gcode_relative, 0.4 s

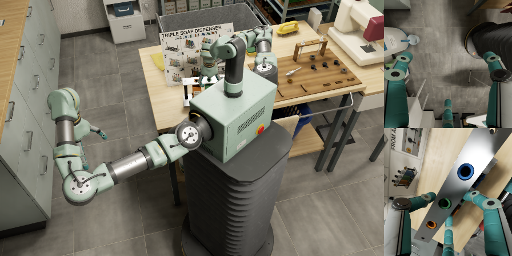R 421 -281 133, 20 -19 -96, -72 63 -28, 60, tips 0 -35 146, 33 21 148, -34 22 148. L 319 466 316, 0 0 -100, 0 -100 0, 142, tips 0 82 147, 71 -41 147, -71 -41 147. Base. Camera -521 663 1231, 51 -44 -74, -68 -73 -4

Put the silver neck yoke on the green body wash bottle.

T1 G91 G1 X0.2 Y0.3 Z-1.8 A2.9 B3.2 C0.0 S44.9
